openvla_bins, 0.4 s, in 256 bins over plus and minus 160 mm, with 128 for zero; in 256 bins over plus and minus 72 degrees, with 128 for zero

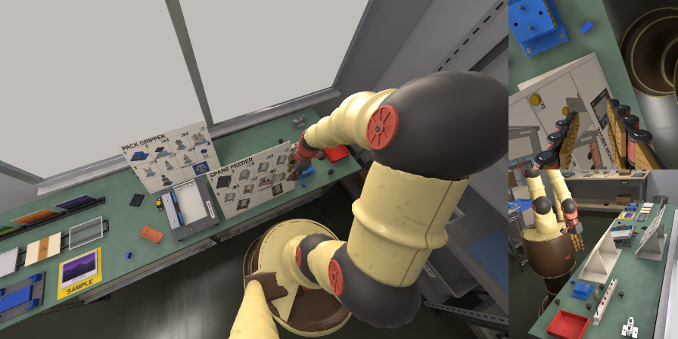R 174 21 847, -9 44 89, 8 90 -43, 32. Base. Camera 956, 0 -47 -88

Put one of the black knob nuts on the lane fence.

195 111 148 127 121 109 72 128 128 128
